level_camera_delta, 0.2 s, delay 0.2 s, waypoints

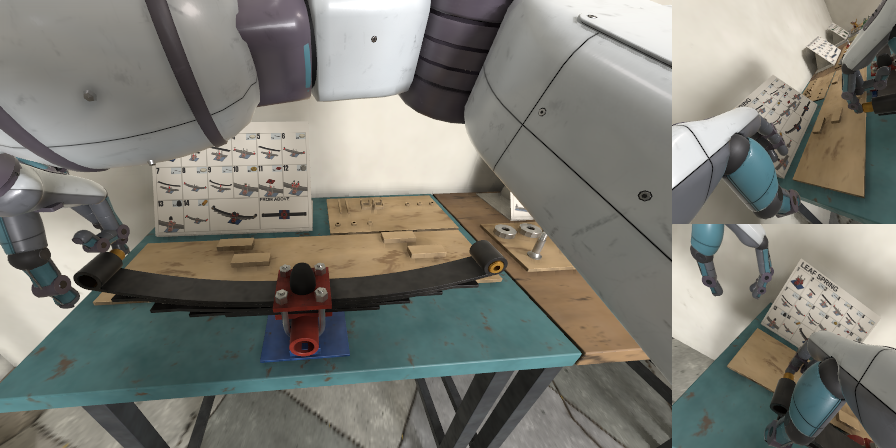R -339 240 282, 0 100 0, -5 0 100, 53, tips 21 8 153, 21 108 155, 9 54 93. L -529 206 405, 19 97 18, -69 26 -68, 57, tips 21 -19 153, 30 -97 155, 6 -96 155. Base. Head -4 31. Camera 391, 0 52 86, 100 0 0

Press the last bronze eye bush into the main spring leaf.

R500501496500500500499t500500500i500500500m500500500 L500500500500500500499t500500500i500499500m500500500 B500500500
